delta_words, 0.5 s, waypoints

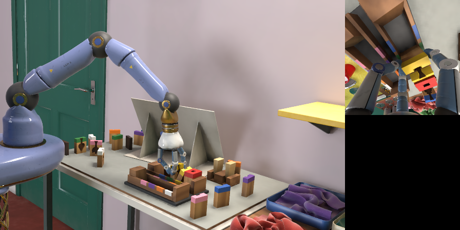R 25 495 1394, 9 100 -2, 98 -9 -19, 34, tips 0 -8 146, 51 29 148, -7 4 147. Base. Camera 574, 1 20 98, 100 -6 0

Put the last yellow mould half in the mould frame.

R right 5 up 1 near 4 tipaway 0 close 14t500500501i481488499m501500500 B500500500
